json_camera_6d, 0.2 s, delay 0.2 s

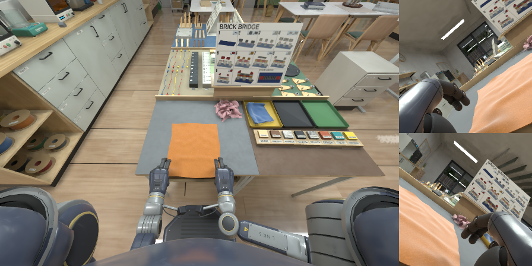R 86 171 636, 0 -13 99, 0 -99 -13, 66, tips 15 6 124, 24 86 125, 6 87 125, -10 40 66, -21 39 59. L -150 173 634, 0 -12 99, 0 99 12, 65, tips 15 -7 124, 24 -87 125, 6 -87 125, -10 -40 66, -21 -39 60. Base. Head 0 54. Camera 644, 0 -58 -81
{"right": {"position": [0.086, 0.171, 0.636], "rotation": [-1.000, -0.003, 0.002, 0.002, -0.992, -0.126], "gripper": 0.066, "thumb": [0.015, 0.006, 0.124], "index": [0.024, 0.086, 0.125], "middle": [0.006, 0.087, 0.125], "ring": [-0.010, 0.040, 0.066], "little": [-0.021, 0.039, 0.059]}, "left": {"position": [-0.150, 0.173, 0.634], "rotation": [1.000, -0.001, 0.000, 0.001, 0.992, 0.125], "gripper": 0.065, "thumb": [0.015, -0.007, 0.124], "index": [0.024, -0.087, 0.125], "middle": [0.006, -0.087, 0.125], "ring": [-0.010, -0.040, 0.066], "little": [-0.021, -0.039, 0.060]}, "base": [0.000, 0.000, 0.000], "head": [0.001, 0.949]}

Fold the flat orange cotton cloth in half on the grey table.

{"right": {"position": [0.086, 0.164, 0.624], "rotation": [-1.000, -0.003, 0.003, 0.002, -0.992, -0.129], "gripper": 0.065, "thumb": [0.015, 0.007, 0.124], "index": [0.024, 0.086, 0.125], "middle": [0.006, 0.086, 0.125], "ring": [-0.010, 0.040, 0.066], "little": [-0.021, 0.039, 0.059]}, "left": {"position": [-0.151, 0.165, 0.625], "rotation": [1.000, 0.000, 0.000, 0.000, 0.992, 0.126], "gripper": 0.065, "thumb": [0.015, -0.007, 0.124], "index": [0.024, -0.087, 0.125], "middle": [0.006, -0.087, 0.125], "ring": [-0.010, -0.040, 0.065], "little": [-0.021, -0.039, 0.060]}, "base": [0.000, 0.000, 0.000], "head": [0.002, 0.949]}
